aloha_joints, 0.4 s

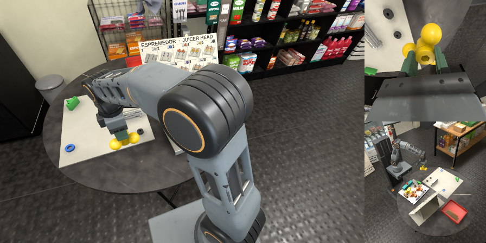R joints -29 14 102 0 64 -65, 434 208 191, 0 -1 -100, -100 -8 0, 40. Torso joints 380. Base. Head -20 49. Camera 13 140 665, 62 -23 -75, -34 -94 0
[-0.510, 0.250, 1.788, -0.006, 1.110, -1.140, 0.42, 0.380, 0.000, 0.000, 0.000, -0.351, 0.851]

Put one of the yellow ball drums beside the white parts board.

[-0.610, 0.352, 1.792, -0.001, 1.003, -1.042, 0.32, 0.380, 0.000, 0.000, 0.000, -0.354, 0.850]
